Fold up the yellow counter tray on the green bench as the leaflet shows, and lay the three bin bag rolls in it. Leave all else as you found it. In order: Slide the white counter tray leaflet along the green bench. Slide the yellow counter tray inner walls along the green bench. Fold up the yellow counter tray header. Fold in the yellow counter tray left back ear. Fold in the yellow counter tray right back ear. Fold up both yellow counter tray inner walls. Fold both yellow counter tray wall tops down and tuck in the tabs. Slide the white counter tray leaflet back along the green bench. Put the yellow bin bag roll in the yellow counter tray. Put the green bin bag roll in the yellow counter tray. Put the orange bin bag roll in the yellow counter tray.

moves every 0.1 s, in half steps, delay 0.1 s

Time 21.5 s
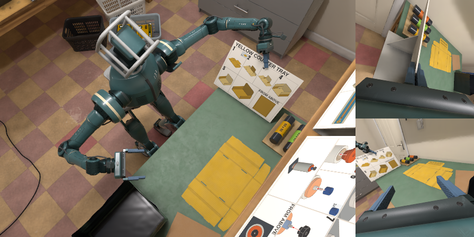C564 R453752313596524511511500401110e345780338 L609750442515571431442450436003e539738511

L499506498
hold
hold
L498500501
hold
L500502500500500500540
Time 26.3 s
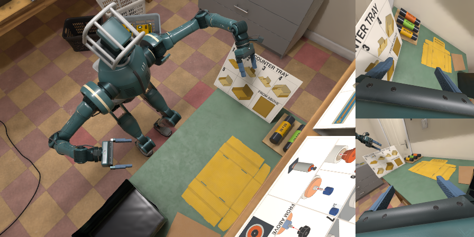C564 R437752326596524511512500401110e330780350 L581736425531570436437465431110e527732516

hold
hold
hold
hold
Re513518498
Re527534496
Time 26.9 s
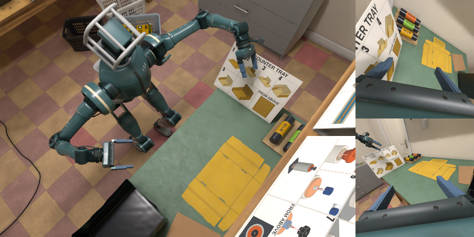C564 R438753325596524511512500401110e330780349 L582737424531570436437465431110e527732515

Re534542496
Re538542496
R501502502e543542495
Re545542496
R518504495499506503500e540524487 L500508478501500497500
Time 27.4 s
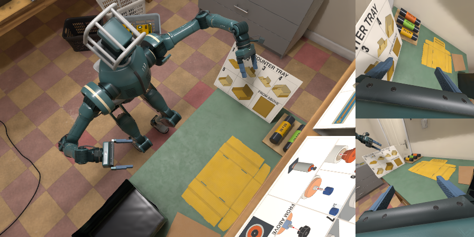C564 R438753325596524511511500401110e339790348 L582737424531570436437465431110e527732515

R564512476500520510500e519476460 L498526426503498491500
R596520464500530517500e502432436 L497542389506498484500
R592524462500530517500 L496546391504498485500
R580520465499526513500 L496540409503498486500
R573520465500524510500e529438444 L499538416501498487500
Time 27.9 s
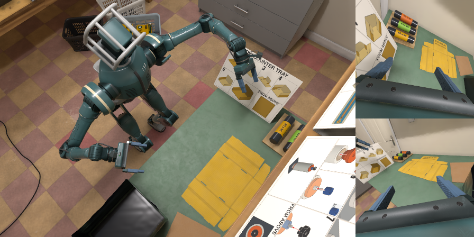C564 R455756320594534495494500400110e344782337 L582744405538569438435473429110e532729505

R569524463500524510500e554466451 L499540421502498489500
R569526463502524511500e577502460 L499542423503498491500
R576528458502524511500 L498544419502498489500
R587534450505526511500 L500556408504498488500
R603542438506530513500 L501566398504498488500
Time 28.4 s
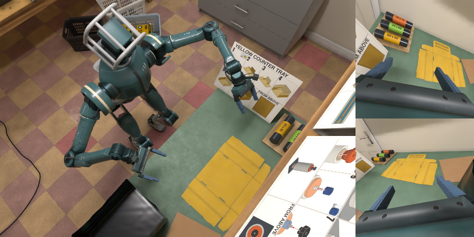C564 R474763310587543476473499404110e361776324 L581755383546566441434481427110e536729488

R610548423508532512500 L501572395502498489500
R613552414510532510500 L501576395502498489500
R613558406512532511500 L501580398502498489500e486532391
R604564408512530511500 L502584407503498491500e478536396
R591568417511526509500 L502584424502500492500e477544412
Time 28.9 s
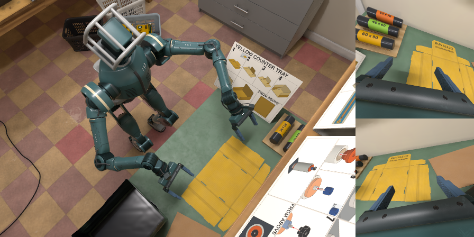C564 R503776288572554457447503415110e399780324 L582774355554563444434490426110e536735459

R568570437509522506500 L500582447501500494500e478544435
R543574461505514504500 L500582471
R521578481 L499576488
R508582494500502500500e500516507 L497570495
R503578501e493516504 L499558498
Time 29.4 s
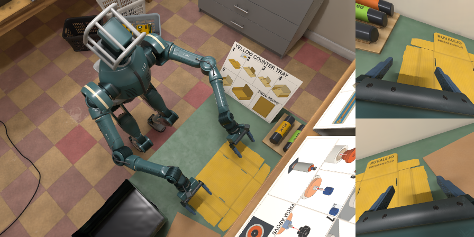C564 R520794274562561450434505425110e419777329 L582796342556562445433494426110e531746443

R500556500 L499542498
R501536502 L500526500
R501518502 L498516501
R501508502
R500504500
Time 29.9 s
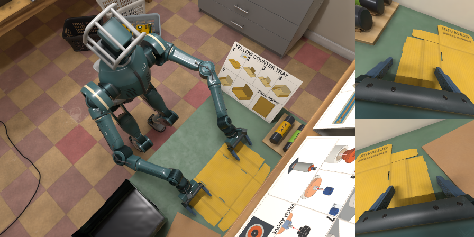C564 R520807274562561450434505425110e418780331 L581806342556561445433494426110e529752441

hold
hold
hold
R509504506 L492506488500498500500
R518506512 L484504480
R517504515 L479502476499500503500
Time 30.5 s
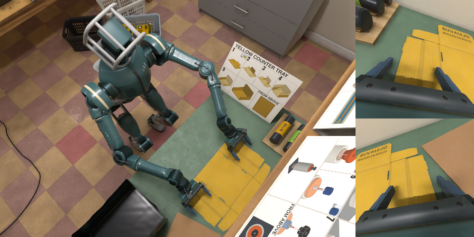C564 R521808275561561450434505425110e419781331 L581806342558561445434495425110e529752441

R513504515 L482502484
R497504524 L478502503
R483504538503498501500 L467502522499502503500
R472504551 L454502536501502504500
R464504558506498501500 L450502544
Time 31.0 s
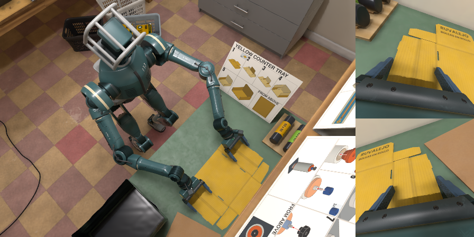C564 R520808280561561449434503425110e417783332 L576806342558561446435496424110e530752442

R459506564 L444502550499502506500e524482554
R454506568506498501500 L441502555500502507500
R453506570506498501500 L439502556
R450506573507500503500 L437502557502502506500
R450506573 L436502558502502506500
